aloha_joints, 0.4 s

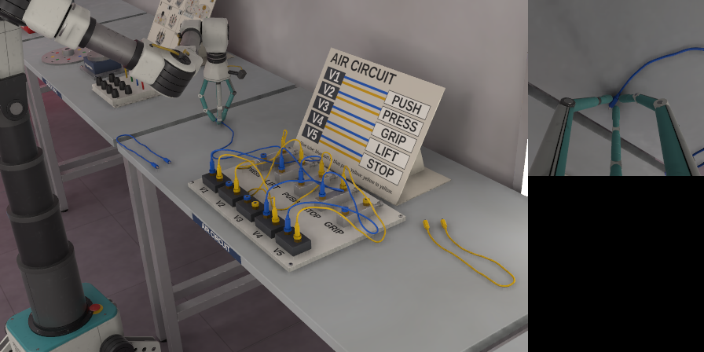R joints 49 24 -63 84 57 -86 -128, 605 -83 10, 0 14 -99, -100 3 0, 15, tips 0 -15 199, 12 7 199, -12 7 199. Torso joints 518. Base. Camera -545 -1766 902, 54 69 -48, 76 -64 -7
[0.850, 0.424, -1.105, 1.468, 0.997, -1.496, -2.241, 0.09, 0.000, -0.015, 0.199, 0.012, 0.007, 0.199, -0.012, 0.007, 0.199, 0.518, 0.000, 0.000, 0.000]

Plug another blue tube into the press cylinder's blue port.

[0.844, 0.421, -1.110, 1.453, 0.990, -1.481, -2.248, 0.09, 0.000, -0.015, 0.199, 0.013, 0.007, 0.199, -0.013, 0.007, 0.199, 0.518, 0.000, 0.000, 0.000]
